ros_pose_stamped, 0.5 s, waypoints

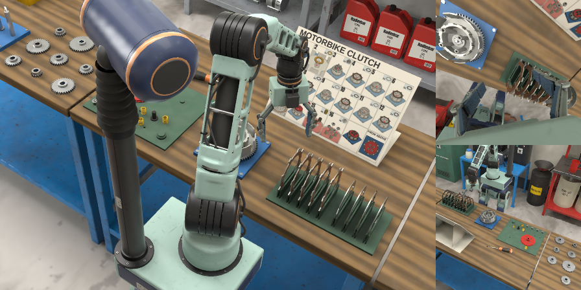R 461 38 1057, -6 -13 -99, 67 -74 5, 120. Base. Camera -551 -352 2113, 59 36 -72, 56 -83 5
pose: {position: {x: 0.4614, y: 0.0385, z: 1.0566}, orientation: {x: 0.931, y: 0.358, z: -0.050, w: 0.049}}
gripper: {position: 0.1200}
base: {forward: 0.0000, left: 0.0000, turn_left: 0.000}

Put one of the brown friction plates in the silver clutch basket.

pose: {position: {x: 0.4474, y: 0.0289, z: 1.0380}, orientation: {x: 0.809, y: 0.515, z: -0.201, w: 0.198}}
gripper: {position: 0.1345}
base: {forward: 0.0000, left: 0.0002, turn_left: 0.000}
